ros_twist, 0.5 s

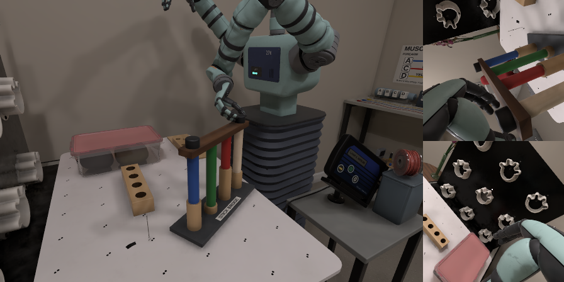R 428 -69 557, 0 0 -100, 100 0 0, 81, tips 13 -10 103, 18 89 104, 3 89 105. L 400 238 250, -28 80 -53, -94 -35 -2, 41, tips 14 -11 105, 18 -65 106, 3 -65 106. Base. Camera 814 762 429, -49 -79 -36, -85 52 1

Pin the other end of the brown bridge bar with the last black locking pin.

right_twist: {linear: {x: 0.001, y: 0.000, z: 0.000}, angular: {x: 0.00, y: 0.00, z: 0.00}}
right_gripper: {position: 0.081}
right_thumb: {thumb_x: 0.000, thumb_y: 0.000, thumb_z: 0.000}
right_index: {index_x: 0.000, index_y: 0.000, index_z: 0.000}
right_middle: {middle_x: 0.000, middle_y: 0.000, middle_z: 0.000}
left_twist: {linear: {x: -0.010, y: -0.007, z: 0.160}, angular: {x: 0.00, y: 0.00, z: 0.00}}
left_gripper: {position: 0.071}
left_thumb: {thumb_x: 0.000, thumb_y: 0.015, thumb_z: -0.002}
left_index: {index_x: -0.002, index_y: -0.018, index_z: -0.001}
left_middle: {middle_x: 0.000, middle_y: -0.020, middle_z: -0.002}
cmd_vel: {linear: {x: 0.000, y: 0.000}, angular: {z: 0.000}}
